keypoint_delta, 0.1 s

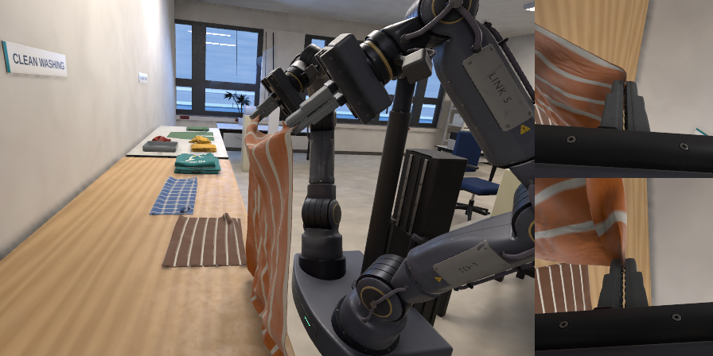R -23 61 749, -65 66 -38, -66 -74 -14, 3. L 45 39 436, -74 67 6, -67 -73 -14, 2. Base. Camera 1318, 2 28 96, 100 -7 0

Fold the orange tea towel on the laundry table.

R471522494504504501508512502 L472524495508510502503503501 B500500500
